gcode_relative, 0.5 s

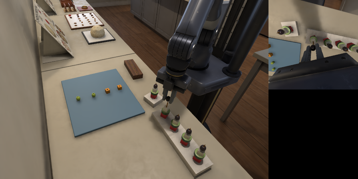R 373 203 137, 0 0 -100, -48 88 0, 19. Base. Camera 714 554 590, -35 -66 -66, -90 43 5

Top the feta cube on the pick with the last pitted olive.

G91 G1 X-0.6 Y0.1 Z-5.5 A0.0 B0.0 C0.0 S15.9
